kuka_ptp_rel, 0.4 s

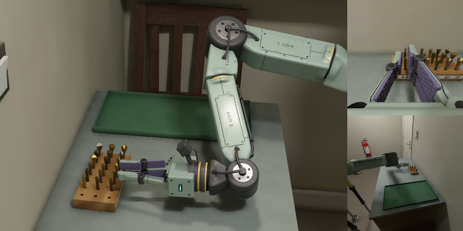R joints 11 101 -118 118 10 -104 -58, 778 255 77, 100 -6 -6, -6 -100 1, 10. Torso joints 602. Base. Camera 635 1270 790, 4 -87 -49, -100 -7 4

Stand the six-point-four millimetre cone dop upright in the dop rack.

PTP_REL {A1 0.63, A2 0.43, A3 0.70, A4 0.99, A5 0.73, A6 -0.05, A7 -0.30}
GRIP(50.0)
